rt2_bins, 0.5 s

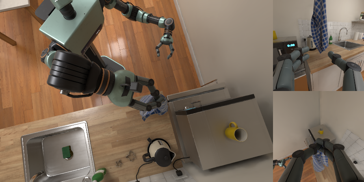R 652 -192 811, 79 30 -54, 35 -94 -1, 0, tips 0 -1 145, 12 2 146, -12 4 147. L 574 183 269, 34 -94 -1, -94 -33 -7, 50, tips 0 34 145, 12 -33 147, -12 -33 147. Camera 627 -266 1225, -9 14 -99, 85 52 0

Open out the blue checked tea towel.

0 129 128 128 128 128 128 255 128 128 128 128 128 128 128 128 128 128 128 128 128 128 128 153 128 128 128 128 128 128 128 128 128
